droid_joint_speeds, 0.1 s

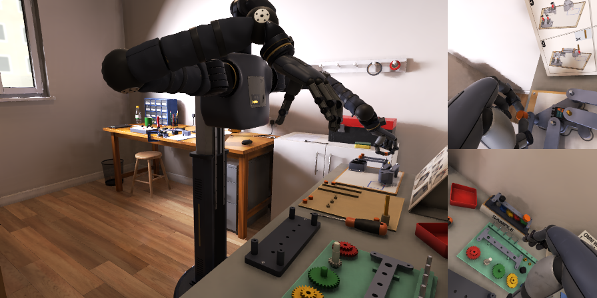R joints 106 89 -86 124 -100 76 -143, 448 -376 314, 0 0 -100, 100 0 0, 96, tips 15 -12 123, 21 106 124, 4 106 125, -13 107 122, -28 104 102. L joints 97 71 -123 106 41 -61 96, 525 447 81, 2 2 -100, -77 -64 -3, 4, tips 18 -33 106, 18 -58 108, 6 -45 62, -10 -43 56, -22 -42 51. Torso joints 729. Base. Camera 646 -942 388, -57 79 -22, 81 59 0

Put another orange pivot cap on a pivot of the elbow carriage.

[0.00, 0.00, 0.00, 0.00, 0.00, 0.00, 0.00, 0.00, 0.000, 0.000, 0.000, 0.000, 0.000, 0.000, 0.000, 0.000, 0.000, 0.000, 0.000, 0.000, 0.000, 0.000, 0.000, -0.06, -0.02, 0.00, -0.06, -0.03, 0.07, 0.02, 1.00, 0.000, 0.000, 0.000, 0.000, 0.000, 0.000, 0.000, 0.000, 0.000, 0.000, 0.000, 0.000, 0.000, 0.000, 0.000, 0.000, 0.000, 0.000, 0.00]
